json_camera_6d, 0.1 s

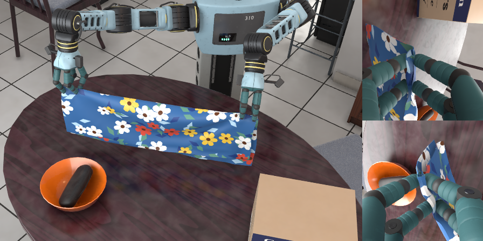R -346 -95 1500, -7 88 47, 52 -37 77, 0, tips 18 -9 130, 19 7 131, -19 22 129, -19 7 127. L 202 -11 1448, -12 99 6, -7 5 -100, 0, tips 18 -4 128, 19 -20 129, -19 -22 129, -19 -7 126. Camera 1981, 2 -72 -69
{"right": {"position": [-0.346, -0.095, 1.500], "rotation": [-0.849, -0.300, 0.436, 0.525, -0.371, 0.766], "gripper": 0.000, "thumb": [0.018, -0.009, 0.130], "index": [0.019, 0.007, 0.131], "middle": [-0.019, 0.022, 0.129], "ring": [-0.019, 0.007, 0.127]}, "left": {"position": [0.202, -0.011, 1.448], "rotation": [0.990, 0.126, -0.065, -0.072, 0.047, -0.996], "gripper": 0.000, "thumb": [0.018, -0.004, 0.128], "index": [0.019, -0.020, 0.129], "middle": [-0.019, -0.022, 0.129], "ring": [-0.019, -0.007, 0.126]}}

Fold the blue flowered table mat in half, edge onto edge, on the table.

{"right": {"position": [-0.347, -0.095, 1.500], "rotation": [-0.848, -0.300, 0.436, 0.525, -0.370, 0.766], "gripper": 0.000, "thumb": [0.019, 0.022, 0.109], "index": [0.019, -0.036, 0.093], "middle": [-0.019, -0.018, 0.106], "ring": [-0.019, 0.039, 0.094]}, "left": {"position": [0.202, -0.011, 1.448], "rotation": [0.990, 0.127, -0.065, -0.072, 0.048, -0.996], "gripper": 0.000, "thumb": [0.018, -0.029, 0.108], "index": [0.019, 0.020, 0.104], "middle": [-0.019, 0.019, 0.105], "ring": [-0.019, -0.038, 0.096]}}
